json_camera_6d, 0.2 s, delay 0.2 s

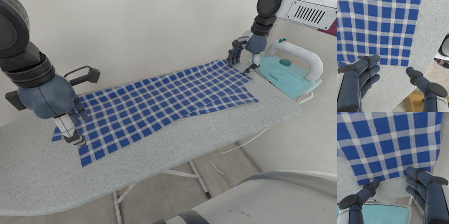R 300 -191 649, -5 57 82, -46 -74 48, 54, tips 0 -36 145, 23 35 147, 0 35 146, -23 35 147. L -216 40 367, 1 67 75, 52 63 -57, 54, tips 0 37 145, 23 -34 147, 0 -35 147, -23 -35 146. Camera 1262, 0 -66 -75
{"right": {"position": [0.300, -0.191, 0.649], "rotation": [-0.884, 0.356, -0.303, -0.465, -0.742, 0.483], "gripper": 0.054, "thumb": [0.000, -0.036, 0.145], "index": [0.023, 0.035, 0.147], "middle": [0.000, 0.035, 0.146], "ring": [-0.023, 0.035, 0.147]}, "left": {"position": [-0.216, 0.040, 0.367], "rotation": [0.852, -0.397, 0.341, 0.523, 0.633, -0.571], "gripper": 0.054, "thumb": [0.000, 0.037, 0.145], "index": [0.023, -0.034, 0.147], "middle": [0.000, -0.035, 0.147], "ring": [-0.023, -0.035, 0.146]}}

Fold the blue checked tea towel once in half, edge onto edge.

{"right": {"position": [0.295, -0.195, 0.624], "rotation": [-0.866, 0.382, -0.322, -0.499, -0.700, 0.511], "gripper": 0.054, "thumb": [0.000, -0.037, 0.145], "index": [0.023, 0.035, 0.146], "middle": [0.000, 0.036, 0.147], "ring": [-0.023, 0.035, 0.147]}, "left": {"position": [-0.214, 0.059, 0.391], "rotation": [0.856, -0.387, 0.342, 0.516, 0.639, -0.570], "gripper": 0.054, "thumb": [0.000, 0.036, 0.145], "index": [0.023, -0.035, 0.147], "middle": [0.000, -0.035, 0.147], "ring": [-0.023, -0.035, 0.146]}}
